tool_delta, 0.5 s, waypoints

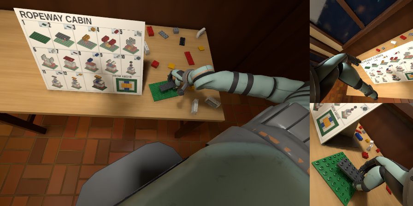R 138 533 350, -7 100 1, -45 -4 89, 26, tips 12 19 104, 17 58 106, 3 59 105. L -188 95 250, 0 100 0, 49 0 -87, 81, tips 13 10 103, 18 -89 104, 3 -90 105. Base. Head -30 55. Camera 1274, 9 90 42, 99 -10 0

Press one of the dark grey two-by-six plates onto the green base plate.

R521488510501494516486t501516496i500489496m500494498 L500500500500500500500 E501500
